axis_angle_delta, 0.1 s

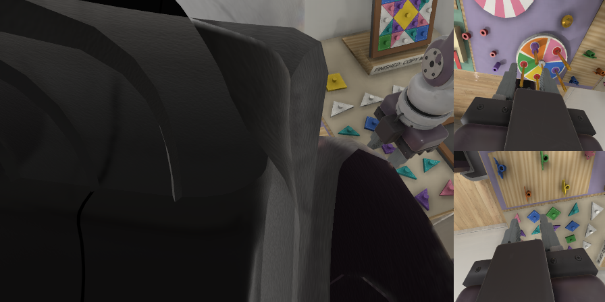R 339 -252 971, 0 0 -100, 100 0 0, 38. L 378 35 971, 0 0 -100, 0 -100 0, 43. Base. Camera 149 109 1469, 49 -16 -86, -31 -95 0

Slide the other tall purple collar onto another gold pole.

right position: 0.0 0.0 0.0
left position: -1.8 3.3 0.3
base: 0.0 0.0 0.0
